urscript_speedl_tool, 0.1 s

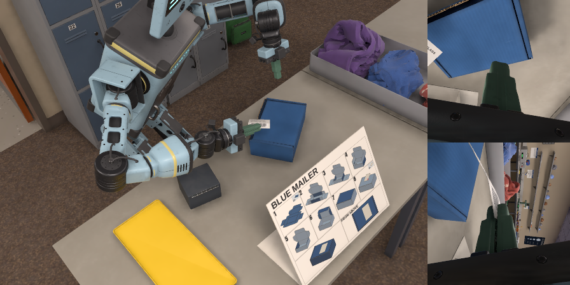R 54 1013 1044, 85 19 50, 5 -96 27, 0. L 148 960 1262, 14 97 -21, 80 1 60, 0. Base. Camera 1188, -7 72 70, 100 9 0

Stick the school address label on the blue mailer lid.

speedl(in_tool([0.086, 0.051, 0.203, 0.24, -0.37, 0.05]), a=5) # right
rq_move(255) # right
speedl(in_tool([-0.059, -0.094, 0.017, 0.12, -0.14, -0.02]), a=5) # left
rq_move(255) # left
set_base([0.000, 0.000, 0.00])
